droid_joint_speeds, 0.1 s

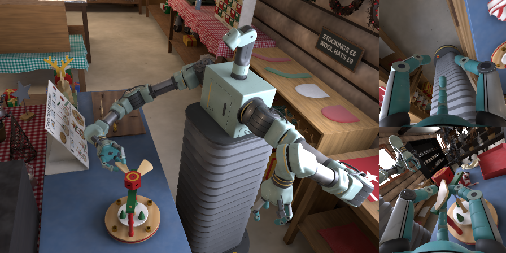R joints 61 24 -73 64 -41 74 -148, 544 39 228, -17 99 2, 46 10 -88, 22, tips 0 -20 146, 16 10 146, -16 10 147. L joints 111 104 -80 127 -141 155 -46, 223 495 309, 1 -1 -100, 99 -11 1, 55, tips 0 36 147, 31 -18 147, -30 -18 147. Torso joints 457. Base. Camera 798 874 1066, -44 -68 -59, -87 48 10

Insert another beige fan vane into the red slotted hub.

[-0.12, 0.31, -0.01, 0.76, 0.05, -0.71, 0.48, 0.84, 0.000, 0.000, 0.000, 0.000, 0.000, 0.000, 0.000, 0.000, 0.000, 0.00, 0.00, 0.01, 0.01, 0.00, 0.01, 0.00, 0.62, 0.000, 0.000, 0.000, 0.000, 0.000, 0.000, 0.000, 0.000, 0.000, 0.000, 0.000, 0.000, 0.00]
